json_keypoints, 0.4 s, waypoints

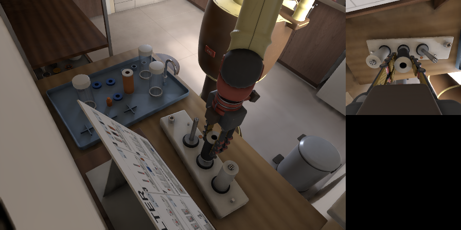R 527 377 159, -1 0 -100, -12 -99 0, 42. Base. Camera 873 583 720, -42 -48 -77, -81 58 8
{"arm": {"points": [527.6, 376.4, 279.4, 530.4, 407.2, 159.5, 523.1, 346.1, 159.4]}, "base": [0.0, 0.0, 0.000]}

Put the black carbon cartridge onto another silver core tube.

{"arm": {"points": [526.7, 375.5, 250.2, 529.5, 402.0, 130.3, 523.3, 350.4, 130.1]}, "base": [0.2, 0.0, 0.000]}
